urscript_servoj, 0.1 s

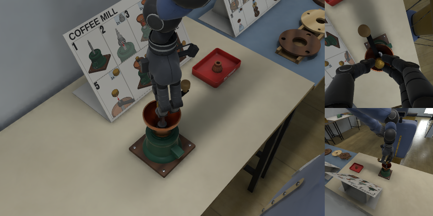R joints 136 20 -104 128 -64 35 45, 505 27 209, 0 0 -100, -91 42 0, 14, tips 0 -20 176, 15 16 177, -15 18 178. Torso joints 494. Camera 103 434 873, 45 -45 -77, -71 -70 0
servoj([2.3752, 0.3555, -1.8193, 2.2311, -1.1220, 0.6111, 0.7830])
rq_move(231)
set_thumb([0.000, -0.020, 0.176])
set_index([0.015, 0.016, 0.177])
set_middle([-0.015, 0.018, 0.178])
set_torso([0.494])

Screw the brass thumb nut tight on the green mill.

servoj([2.3759, 0.3558, -1.8166, 2.2327, -1.1211, 0.6129, 0.7883])
rq_move(254)
set_thumb([0.000, 0.003, 0.166])
set_index([0.015, 0.003, 0.172])
set_middle([-0.015, 0.000, 0.171])
